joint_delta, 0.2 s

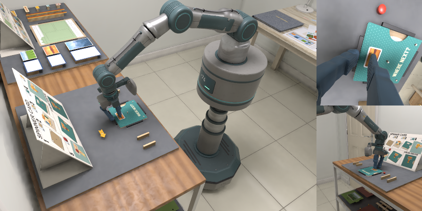R joints -5 68 60 0 64 -91, 692 59 34, -21 -2 -98, -97 -11 21, 24. Torso joints 255. Base. Camera 940 913 933, -35 -64 -68, -91 42 7

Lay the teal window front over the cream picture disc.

R497470537503460542533 B500500500
